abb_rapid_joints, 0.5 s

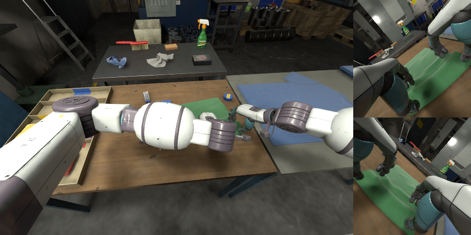R joints 52 85 -51 128 40 -36 41, 573 -349 866, 14 2 -99, 92 36 14, 44, tips 22 26 153, 30 90 154, 6 90 155. L joints 94 12 -97 119 23 -103 100, 545 -178 865, 13 2 -99, -99 4 -13, 44, tips 21 -26 153, 30 -90 155, 6 -90 154. Torso joints 454. Base. Head -6 50. Camera 205 -8 1406, 63 -6 -77, -10 -100 0
T_ROB_R: MoveAbsJ [51.7,85.0,-50.6,128.4,40.1,-35.7,41.3], vmax, fine, tool0;
T_ROB_R: g_MoveTo 43.7;
T_ROB_R: Set_thumb [21.5,25.9,153.1];
T_ROB_R: Set_index [30.0,89.8,154.3];
T_ROB_R: Set_middle [5.9,90.1,154.6];
T_ROB_L: MoveAbsJ [94.3,11.6,-96.5,118.8,23.2,-102.8,99.9], vmax, fine, tool0;
T_ROB_L: g_MoveTo 43.9;
T_ROB_L: Set_thumb [21.0,-26.0,152.8];
T_ROB_L: Set_index [30.0,-90.5,154.5];
T_ROB_L: Set_middle [5.5,-90.1,154.5];
Set_torso [454.1];
Set_base [0.0,0.0,0.0];
Set_head [-5.7,50.5];

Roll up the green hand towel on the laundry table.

T_ROB_R: MoveAbsJ [51.2,85.3,-50.9,128.4,40.1,-35.3,41.4], vmax, fine, tool0;
T_ROB_R: g_MoveTo 39.6;
T_ROB_R: Set_thumb [21.5,28.9,153.1];
T_ROB_R: Set_index [30.0,87.8,154.3];
T_ROB_R: Set_middle [6.0,89.1,154.5];
T_ROB_L: MoveAbsJ [94.2,11.3,-97.3,118.9,23.2,-102.9,100.7], vmax, fine, tool0;
T_ROB_L: g_MoveTo 39.6;
T_ROB_L: Set_thumb [21.5,-29.0,152.8];
T_ROB_L: Set_index [30.0,-88.0,154.5];
T_ROB_L: Set_middle [5.5,-89.1,154.4];
Set_base [-0.1,0.0,0.0];
